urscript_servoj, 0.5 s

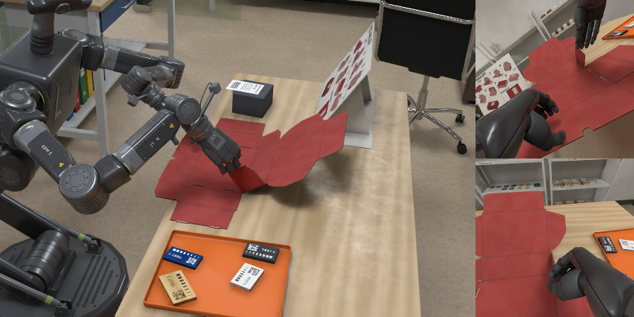R joints 83 41 -50 96 60 -85 86, 628 -169 110, 7 57 -82, 86 -45 -24, 4, tips 15 37 124, 21 56 126, 4 56 125, -12 57 122, -28 59 109. L joints 79 25 -72 131 24 -103 82, 470 15 46, 26 -11 -96, -96 6 -26, 37, tips 15 -21 124, 21 -72 125, 4 -74 125, -13 -73 122, -28 -74 110. Torso joints 155. Base. Camera 786 -1613 1017, -8 84 -53, 99 12 4
servoj([1.4504, 0.7154, -0.8793, 1.6791, 1.0442, -1.4751, 1.5003]) # right
rq_move(245) # right
set_thumb([0.015, 0.037, 0.124]) # right
set_index([0.021, 0.056, 0.126]) # right
set_middle([0.004, 0.056, 0.125]) # right
set_ring([-0.012, 0.057, 0.122]) # right
set_little([-0.028, 0.059, 0.109]) # right
servoj([1.3817, 0.4357, -1.2570, 2.2804, 0.4270, -1.7923, 1.4348]) # left
rq_move(156) # left
set_thumb([0.015, -0.021, 0.124]) # left
set_index([0.021, -0.072, 0.125]) # left
set_middle([0.004, -0.074, 0.125]) # left
set_ring([-0.013, -0.073, 0.122]) # left
set_little([-0.028, -0.074, 0.110]) # left
set_torso([0.155])
set_base([0.000, 0.000, 0.0000])

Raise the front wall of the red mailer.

servoj([1.3816, 1.0061, -0.7705, 1.9127, 1.2356, -1.4873, 1.4655]) # right
rq_move(243) # right
set_thumb([0.015, 0.037, 0.125]) # right
set_index([0.021, 0.056, 0.125]) # right
set_middle([0.004, 0.057, 0.126]) # right
set_little([-0.027, 0.059, 0.109]) # right
servoj([1.2216, 0.6471, -1.6899, 2.4790, -0.5774, -1.5842, 1.5831]) # left
rq_move(164) # left
set_thumb([0.015, -0.022, 0.124]) # left
set_index([0.021, -0.071, 0.125]) # left
set_middle([0.004, -0.072, 0.125]) # left
set_ring([-0.013, -0.072, 0.122]) # left
set_little([-0.028, -0.075, 0.109]) # left
set_torso([0.154])
set_base([0.000, 0.000, -0.0001])
